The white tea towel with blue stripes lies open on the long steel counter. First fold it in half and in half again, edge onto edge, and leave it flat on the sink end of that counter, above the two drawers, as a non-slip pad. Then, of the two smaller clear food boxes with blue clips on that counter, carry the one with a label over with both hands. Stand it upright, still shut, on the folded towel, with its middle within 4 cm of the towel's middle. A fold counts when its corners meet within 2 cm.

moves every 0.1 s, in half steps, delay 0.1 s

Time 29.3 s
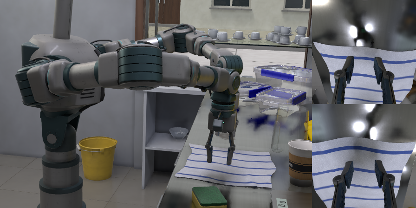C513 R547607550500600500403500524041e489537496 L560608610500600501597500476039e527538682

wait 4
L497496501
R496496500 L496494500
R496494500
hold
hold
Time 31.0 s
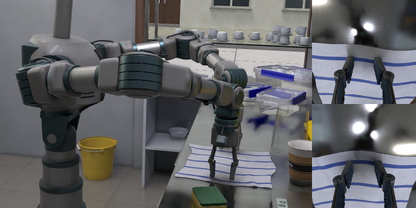C513 R548617545500600500403500525041e489541495 L563618605500600501597500476039e529543675

R497514501 L497514501
R497510501500500500497 L497506501
hold
R497512501500500500496
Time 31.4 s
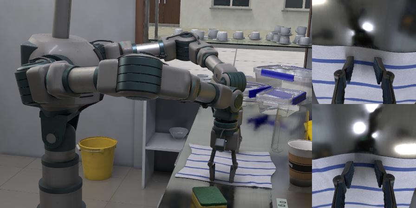C513 R548619545501600500403501525039e489542495 L563620605501600501597499476039e530545675

R497512501
hold
R500512500
hold
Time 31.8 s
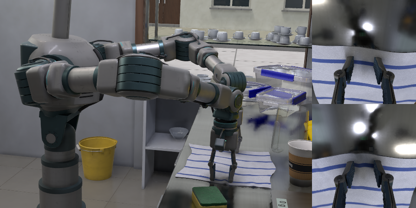C513 R548618545501600500403501525038e489542495 L563620605501600501597499476039e530545675

hold
R499508502
R499506502500500500490 L500504504500502500490
R501504503500500500490
R500504504500500500490 L500504504499500502490
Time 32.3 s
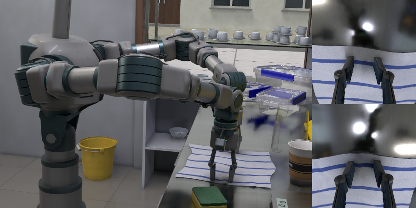C513 R548618545500600500403500525031e489542495 L563620605501600501597499475031e530545675

R500506504500500500490 L500504504502500501490
R500504504500500500490 L500504504502500501490
R498504503500500500490 L500504504500500500490
R498504503500500500492 L498504506500500500492
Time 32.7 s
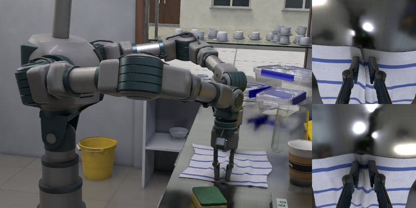C513 R549618546500600500403500525014e490542495 L563620605500600501597500475014e529545675

R500504504500500500495 L498504506500500500494
L498502506
R498502503
hold
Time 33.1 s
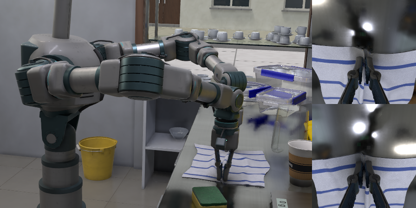C513 R549619546500600500403500525003e490542496 L563620606501600500597500475004e529545676

hold
hold
Re504506500 L498492503e500494493
L498484503500500500512
L499486502
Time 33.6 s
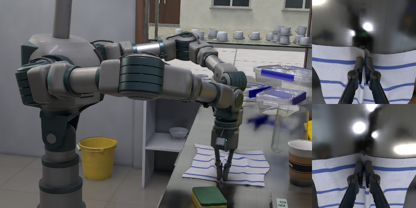C513 R549619546501600500403501525003e490542496 L563619606500600501597500475003e529544676

L499490502
hold
hold
L494498501
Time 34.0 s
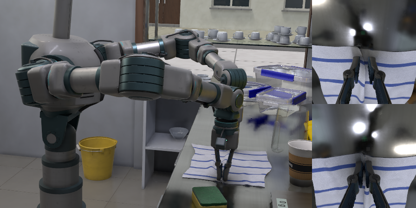C513 R549619546500600500403500525003e490542496 L563618606501600500597500475016e529543676

L491500504
L493508503
L496516502
L497512501
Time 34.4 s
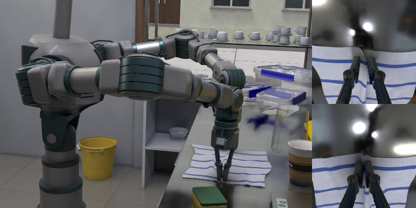C513 R549619546501600500403501525003e490542496 L562619607501600500597500475016e529543677

hold
L497502501502500501492
hold
hold
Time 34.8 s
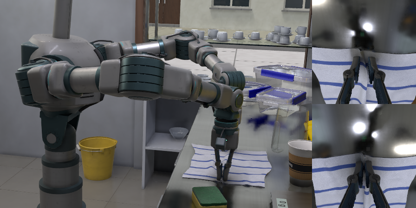C513 R549618546501600500403501525003e490542496 L562620607500600501597500475015e529543676

hold
L500502500500500500495
hold
hold
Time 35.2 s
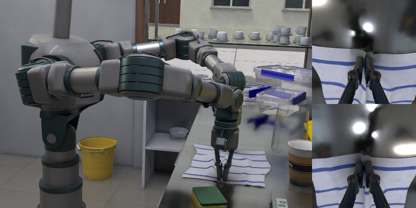C513 R549618546501600500403501525003e490542496 L563620606500600501597500475002e529544676

L497502501
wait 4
R494490501 L497490501
R493474500 L494474501
R492448502 L492448502
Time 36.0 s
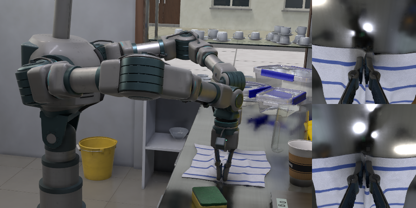C513 R548618546500600500403500525003e490542495 L562620606500600501597500475002e529543676

R488428504 L489428502
R482416505e487460499 L485416502
R478414505e484456499 L479412503
R470410507501498503500 L468410506501500503500e486456508
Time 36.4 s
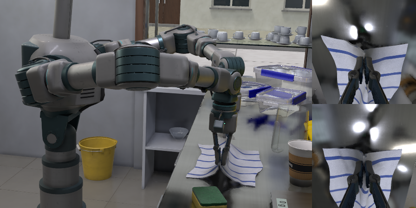C513 R546602547501600500403501525003e485532494 L560604607501600501597500475002e526535679

R459412509501498506500 L456414510501500506500
R446420511503498507500 L442422513501498506500
R432436514502498508500 L429436514502498508500
R419456515501498510500 L415454517504498509500
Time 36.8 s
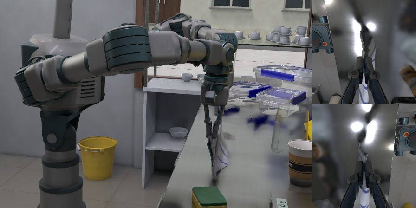C513 R536585549498600501403498523003e479525491 L550587609498600501597502476002e522526684

R410472519501498510500 L404472520504496509500e482480524
R404488520502496508500 L398488523502496511500e483486527
R403498521502496508500 L396498522502498511500e487494525
R404510520502498511500 L397512520504498509500e490500527
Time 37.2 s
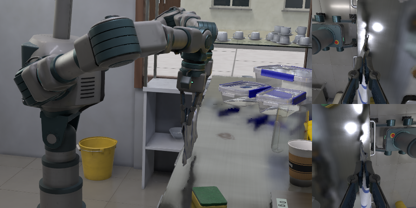C513 R517581553493600502403492521003e473522486 L530582613492600502597508479002e518522691

R410522519502498511500 L404524520502498508500e493504519
R424538515502498508500 L421538516501498510500
R442550513502500508500e503516492 L442552513501498510500
R477560507502500511500e517526499 L478560505502498511500
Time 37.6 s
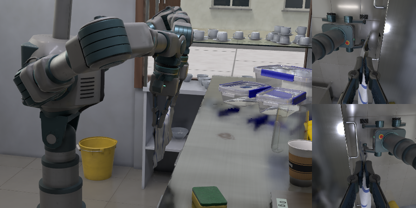C513 R500587556487599503403487520003e471524484 L512588617487599503597514480002e517524694

R511560498504500512500e526532507 L511558498502500511500
R544548490503500514500e533536512 L544548490503500514500
R568534486502500515500 L569534485502500515500
R586522484504500517500 L585522483502500515500
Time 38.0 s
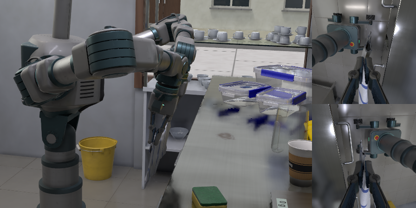C513 R503598556479598504404479520003e475529485 L514599616479598505596522480002e521530692

R595516482504500517500 L595516482502500515500
R597516479504500517500 L598514480502500515500
R598518480504500517500 L598516480504500517500e526532433
R596520480504500517500 L596520480504500517500e527534420
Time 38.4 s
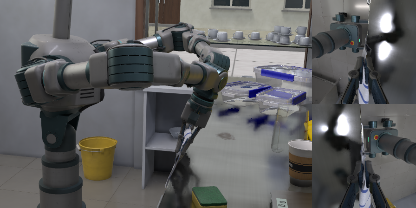C513 R522602552466594507408465519003e485537491 L534604612466594507592535481002e526538683

R593520481502500515500 L593522481503500514500e523540412
R586522484501500513500 L586522481504500512500e516542408
R577522487502498511500 L575520483502500511500
R560522488502498508500 L561522487502502508500
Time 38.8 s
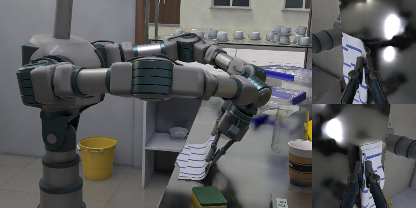C513 R545608547453587510414452518003e500548510 L557610608452587510586549483002e531548661

R546518491500500504500 L547520490501502506500
R532512494499500502500 L530514493501500503500
R518508497499500502505 L517508496502500501510
L506500499502500501506
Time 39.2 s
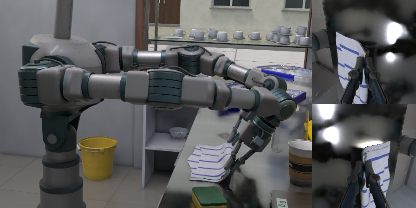C513 R555612545449585511417447517003e505555523 L567614606448585511583553483002e531555648

R494496501500498500516 L494496501500500500518
R487490501 L489492502
R486488503499500497515 L488488504499500497520
R496490500499502494500 L494488501499500494500
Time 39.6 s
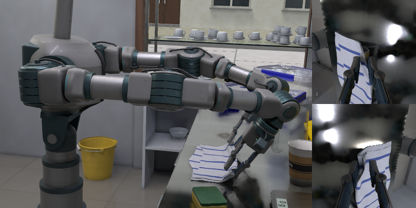C513 R555612545448585511417447516021e505555523 L567614606448584511583554484021e531555648

R507490497498500492500 L506488499499500490500
R522488495497500486500 L522488495498500485500
R529482495495500478506 L530484493497500479506
R517470496494500472500 L518470497494500475500
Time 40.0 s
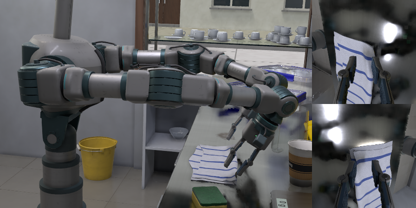C513 R557611545454588510414453518030e504552521 L569612605454588510586547483030e531552650

R499458497495500471507 L501458503493500470507
R486446503494500468500 L486446503493500467500
R478444505493500470503e462438448 L479442503493500470503
R481452504496500476500 L481452504493500477500
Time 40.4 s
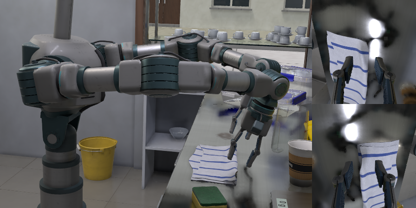C513 R559602544477597505405476519044e496538508 L570603605477597506595524481044e530539664

R487466501498500485500 L486468503496500483500
R494484501500500493500 L494484501498500492500
hold
hold
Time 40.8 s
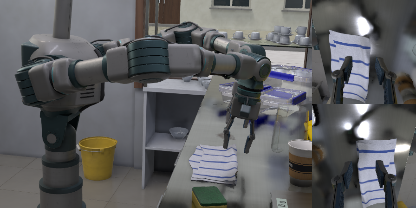C513 R556596545487599503403486520045e493534504 L568597605487599504597513480045e529535669

hold
R488490492499500497503 L493496496500506500500
R481484481499500497508 L488496490498512499500
R470476465499500497500 L484496480498520496500
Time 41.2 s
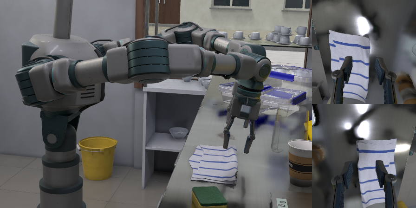C513 R556596544487599503403487520045e492534503 L568598605487599504597514479045e529535668

R462468455500500496508 L482498472498526496500e500494478
R455462448499500494500 L478498467498532496500e501498477
R451460443499500494507 L476496463497536493500e501502479
R452458441499500494500 L476496463494536494500e502502478
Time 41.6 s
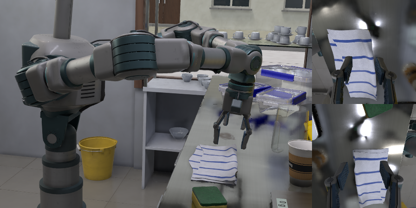C513 R548589534491600502402491520062e481529490 L564598598491599504590510457045e529534665

R454458442499500494508 L478496464496534495500e501500477
R454458442498500496500 L478498467496534495500e502504478
R453458444498500496507 L477498466496536495500
R453460444499500494500 L477498466496536495500
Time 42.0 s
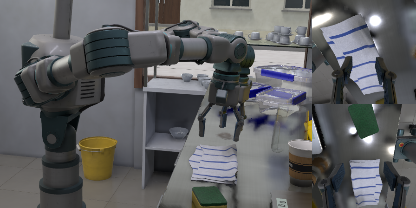C513 R538580520496600501402496520076e467527480 L560597590495600503576505435045e529533661

R454462445499500494504 L478498464496534495500
R459466453 L475502461496534495500
R467470462498500499500e465494485 L472506458496536495500
R477478473 L471510456497536498500
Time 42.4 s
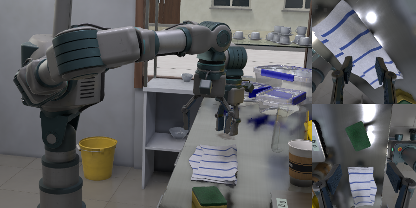C513 R529573509500600501402500520083e456527473 L555598581500600501556501417045e529534656

R484482485 L469514452500536500500
R487486487 L468516449500536500500
R487486487 L467516448500536500500
R486486489 L464516449498536499500
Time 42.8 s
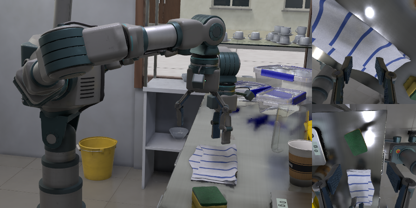C513 R526570504500600500402500520083e452527472 L549602570500600501531501405045e528537646

R486486489 L464516449497536501500
R486486489 L467514448499536502500
R486488489 L468516449500534500500
R489488488 L469514452498532499500
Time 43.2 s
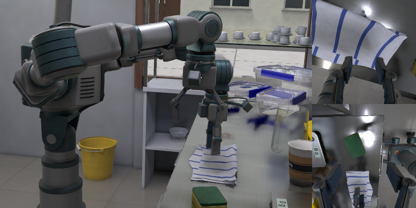C513 R523568501500600500402500520083e449527470 L541606558500600501505501400045e527541635

R489488491 L471512456498530499500
R492490495 L478510467498524499500
R492492497 L484506480498516499500
L491500492
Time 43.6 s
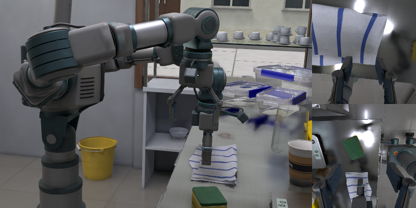C513 R521567499500600500402500520083e448527470 L537609550500600501486501401045e525543629

R498496503
L500496504500500500500
hold
hold
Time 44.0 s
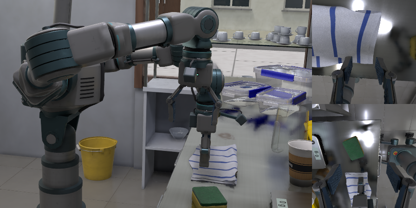C513 R521566499500600500402500520083e448527469 L536609549500600501482501402045e525544628

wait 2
R498496503
R500496504
L500498504
R498496503
L498496503
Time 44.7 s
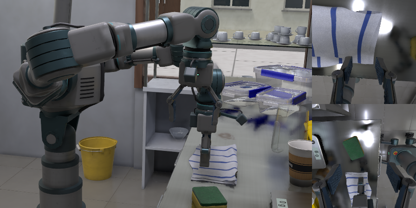C513 R521566499500600500402500520083e448527470 L536609549500600501483501402045e525544628

hold
L503502499
L515514495503502499500
L525526490507502500504
L529534488508502498500
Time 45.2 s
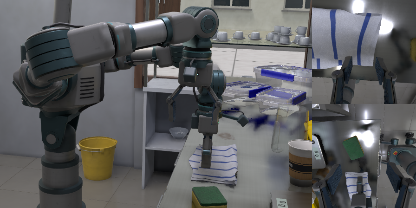C513 R521566499500600500402500520083e448527470 L538611548500600503482503402045e524546624

L523534491507502497500
L509530496
L502522501
L498516503
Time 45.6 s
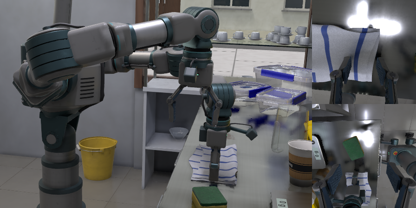C513 R521566499500600500402500520083e448527470 L542619546501600507481507402049e522551619

L498510503
hold
hold
hold
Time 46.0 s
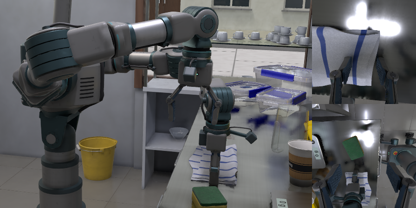C513 R521566499500600500402500520083e448527470 L542620545502600506481506402049e522552620

L498504506
L499504509502500501487
L500502512
L501504517503500499478
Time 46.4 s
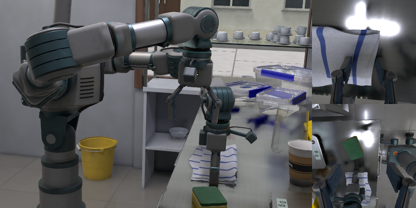C513 R521566499500600500402500520083e448527470 L542620546501600505481505402038e522551621

L502504520
L502504523504500500490e500500500
L502504520504500500490e498498499
L503502518502500501490
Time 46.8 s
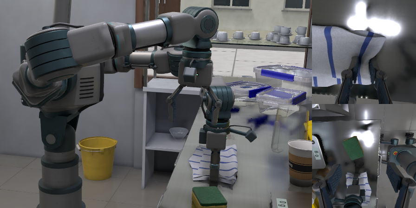C513 R521566499500600500402500520083e448527470 L543620548501600506481506402018e523551622

L501502517502500501492
L502502515500500500495
L500502512
hold
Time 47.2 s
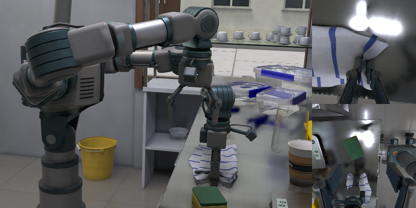C513 R521566499500600500402500520083e448527470 L544620551501600506480506402007e524549625

hold
hold
L500492512497500501500
L502478520494500501500
L505460529489500502500
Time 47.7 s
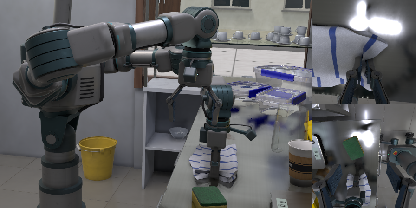C513 R521566499500600500402500520083e448527470 L543620551501600506480506402007e525549626

L506446539483500504500
L507438552478500505500
L509434560475500506500
L513438570472500506500
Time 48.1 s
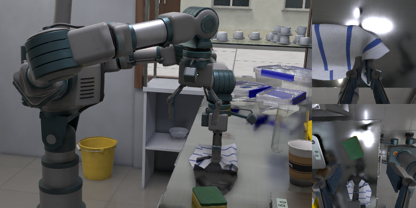C513 R521566499500600500402500520083e448527470 L545610559499600494480494402007e529544641

R500498504500500500497 L514444578469500508500
R506500513 L516456583466500509500
R517504522498500499488 L516468586464500508500e489526628
R534510540 L516488583464500508500e481536619
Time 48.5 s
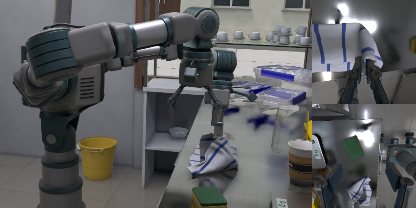C513 R522567500500600501402500520078e450527470 L549598577494595468481468407007e529545676

R548516559500500500483 L513506580464500508500
R559522571 L514522575464500508500
R561524575501500498489 L514528571467500507500
R551526576e568496546 L512530562472500506500
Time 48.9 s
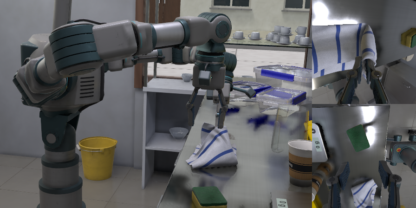C513 R531570511500600500402500520056e460525476 L552599592490584447484446417007e524554694

R539526572e557494544 L509528553475500506500
R525526568 L507528545481500504500
R516528565 L507528538485500502500
R510528559 L504530531486500503500
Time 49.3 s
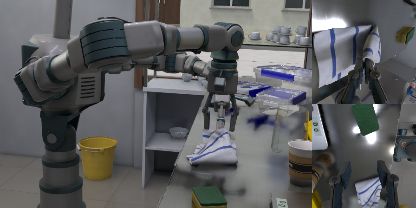C513 R541578528500600500402500520050e474524486 L555607605487572432486430430003e516565709

R507524552 L503526528486500503500
R505518541 L502518523490500501500
R502510527500498500500 L500510514494500501500
R500504512 L498502506
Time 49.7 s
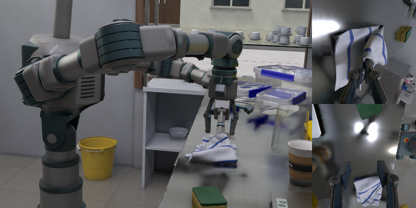C513 R544583539500600500402500520050e479525491 L556612610486565426487424436003e512570713

hold
hold
hold
hold
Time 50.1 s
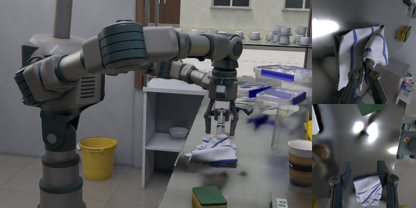C513 R544583540500600500402500519050e479525491 L556613611485565425488424436003e512570713

hold
R498498496 L498498496
L497498493
hold
hold
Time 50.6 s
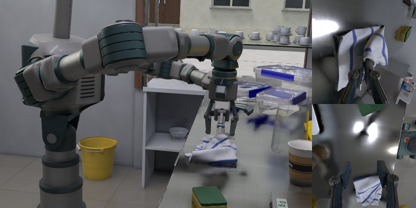C513 R544584540500600500402500519050e479525491 L556613610485565425488424436003e512570713

hold
R495498504500498500500 L495496504
R492500509500494500500 L492498505498500499505
R489500517500486500500 L490498508
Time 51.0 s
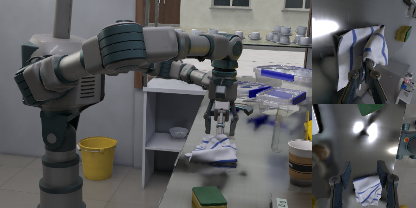C513 R544584540500600500402500518050e479525491 L555613611485565425488424436003e512570713

R488502523501482498497 L490498508500500500513
R487502527501480498500 L492498505
R486504529500478500500 L494496501500500500510
R486504529500478500500e512498515 L498496511
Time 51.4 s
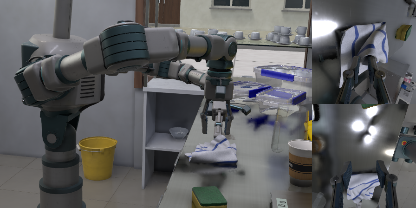C513 R541585546500600500400500502047e481526492 L554613612485565425488424437023e511570715

R486504529500478500500 L504496524
R486502529500478500500 L506496542e488494516
R486504529500478500497 L508494558503500499509e485488519
R486504529500478500500 L511486569507500500500
